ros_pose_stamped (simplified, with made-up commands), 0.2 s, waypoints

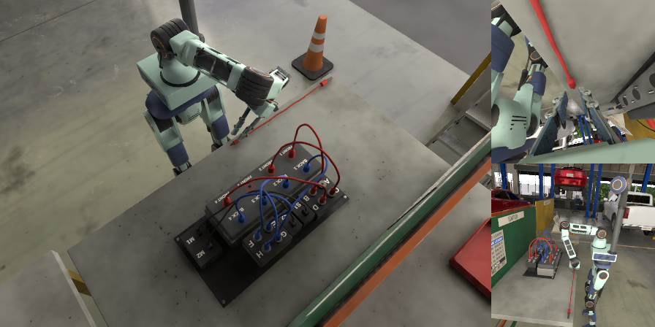R 253 90 50, -2 -74 -68, 100 -2 -1, 28. Base. Camera 881 -370 1161, -39 31 -87, 63 78 -1
pose: {position: {x: 0.2529, y: 0.0896, z: 0.0499}, orientation: {x: 0.652, y: 0.643, z: -0.289, w: 0.281}}
gripper: {position: 0.0282}
base: {forward: 0.0000, left: 0.0000, turn_left: 0.000}

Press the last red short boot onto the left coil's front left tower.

pose: {position: {x: 0.2536, y: 0.0897, z: 0.0370}, orientation: {x: 0.652, y: 0.644, z: -0.287, w: 0.280}}
base: {forward: -0.0002, left: 0.0001, turn_left: 0.000}
